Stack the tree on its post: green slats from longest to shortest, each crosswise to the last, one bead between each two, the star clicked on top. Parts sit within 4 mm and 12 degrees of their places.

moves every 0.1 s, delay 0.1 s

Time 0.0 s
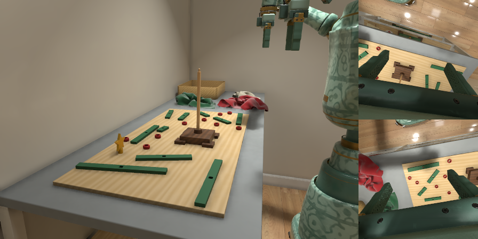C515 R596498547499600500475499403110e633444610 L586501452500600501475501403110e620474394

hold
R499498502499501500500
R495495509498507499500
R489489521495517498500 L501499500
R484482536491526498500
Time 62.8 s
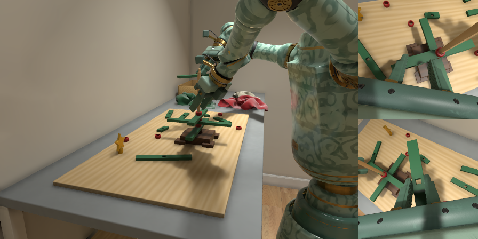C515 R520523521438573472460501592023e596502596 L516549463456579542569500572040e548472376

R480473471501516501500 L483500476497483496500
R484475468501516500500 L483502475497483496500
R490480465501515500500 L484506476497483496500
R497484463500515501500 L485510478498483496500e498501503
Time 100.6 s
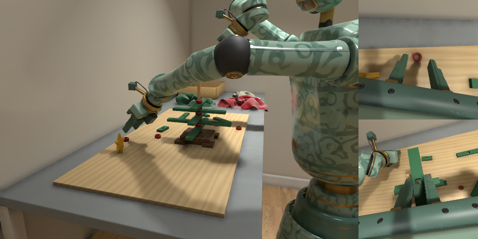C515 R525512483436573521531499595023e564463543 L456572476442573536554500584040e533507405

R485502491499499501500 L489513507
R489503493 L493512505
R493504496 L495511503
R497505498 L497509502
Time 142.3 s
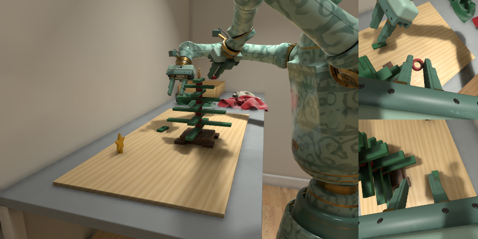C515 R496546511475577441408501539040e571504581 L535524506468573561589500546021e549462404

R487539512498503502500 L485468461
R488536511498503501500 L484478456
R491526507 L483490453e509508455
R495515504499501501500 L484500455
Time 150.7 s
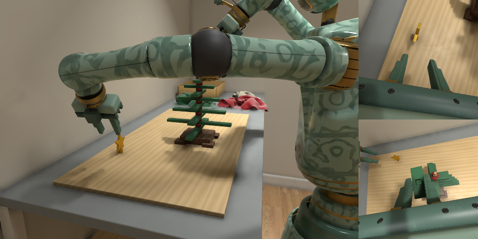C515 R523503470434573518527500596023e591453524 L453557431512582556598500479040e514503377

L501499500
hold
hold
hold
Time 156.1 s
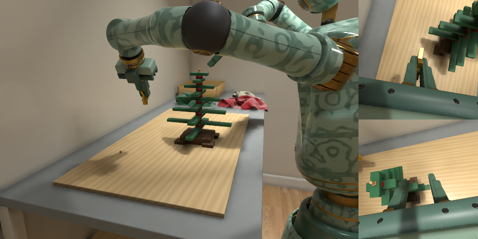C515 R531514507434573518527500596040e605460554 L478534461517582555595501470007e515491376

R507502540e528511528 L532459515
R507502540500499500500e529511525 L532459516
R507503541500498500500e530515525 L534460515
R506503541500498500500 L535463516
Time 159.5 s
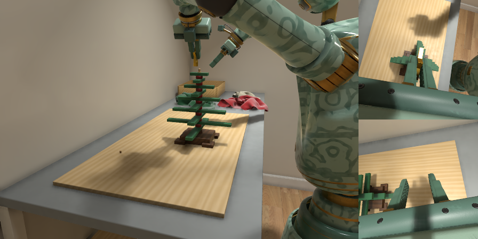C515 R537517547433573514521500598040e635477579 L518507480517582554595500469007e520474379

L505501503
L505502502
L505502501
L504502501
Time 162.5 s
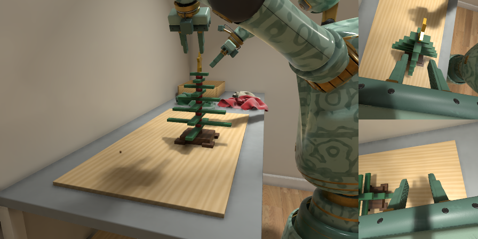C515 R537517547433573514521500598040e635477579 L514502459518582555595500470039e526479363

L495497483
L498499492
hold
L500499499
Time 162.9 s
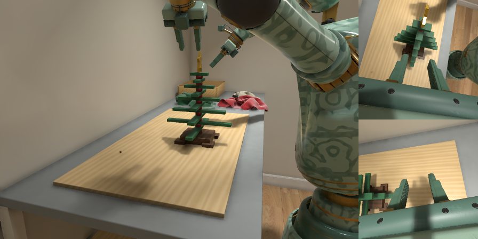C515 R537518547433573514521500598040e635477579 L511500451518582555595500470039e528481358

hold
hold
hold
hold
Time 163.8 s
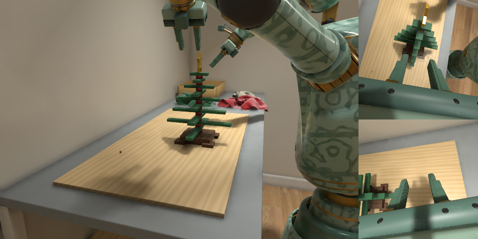C515 R537517547433573514521500598040e635477579 L511500450518582555595500470039e528481358

done
